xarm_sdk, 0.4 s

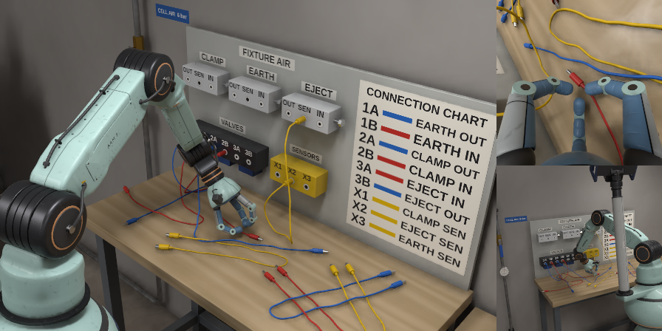R 534 28 27, 14 -62 -77, -17 75 -64, 20, tips 0 -19 132, 15 9 132, -15 9 133. Base. Camera -397 -860 880, 64 61 -46, 69 -72 0
arm.set_servo_cartesian([533.9, 28.3, 26.8, -140.4, 0.2, -167.3])
arm.set_gripper_position(121)
arm.move_thumb(0.0, -18.6, 132.4)
arm.move_index(15.4, 8.9, 132.3)
arm.move_middle(-15.5, 9.0, 132.8)
base.move(0.0, 0.0, 0.0)

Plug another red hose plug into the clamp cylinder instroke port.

arm.set_servo_cartesian([536.8, 14.8, 4.7, -140.5, 0.3, -167.2])
arm.move_thumb(0.0, -18.7, 132.9)
arm.move_index(15.2, 9.1, 132.8)
arm.move_middle(-15.6, 9.0, 132.7)
